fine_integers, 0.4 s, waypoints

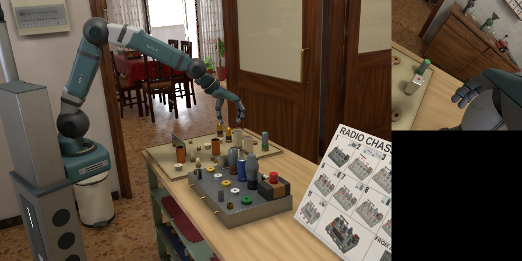R 512 -359 1015, 0 0 -100, 77 -64 0, 47, tips 16 16 124, 21 77 125, 4 78 125. Base. Camera -461 -1239 1422, 64 70 -32, 72 -69 -8
51175,-35851,101458,28383,13387,-67,4652,1560,1581,12432,2127,7709,12533,405,7759,12515,0,0,0

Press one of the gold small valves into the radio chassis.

62493,-24609,101446,26435,16874,51,4634,1567,1591,12434,2125,7791,12527,405,7747,12515,1,-1,2
